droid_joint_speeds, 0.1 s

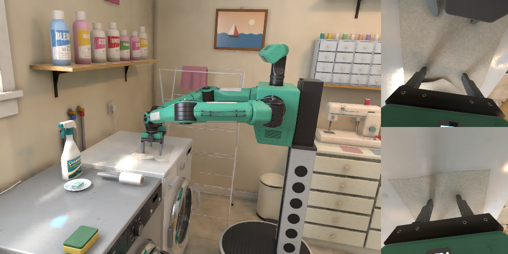R joints 88 5 -105 55 -77 71 129, 721 21 15, -2 14 -99, -99 -14 0, 59. L joints 91 24 -108 72 96 -73 -35, 702 147 14, 0 0 -100, -99 -13 0, 90. Torso joints 619. Camera 148 1584 603, 22 -94 -27, -97 -24 4

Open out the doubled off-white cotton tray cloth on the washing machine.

[0.00, 0.00, 0.00, 0.01, 0.00, 0.00, 0.00, 0.46, 0.00, 0.19, 0.01, 0.12, -0.04, 0.00, -0.06, 0.18, 0.001]
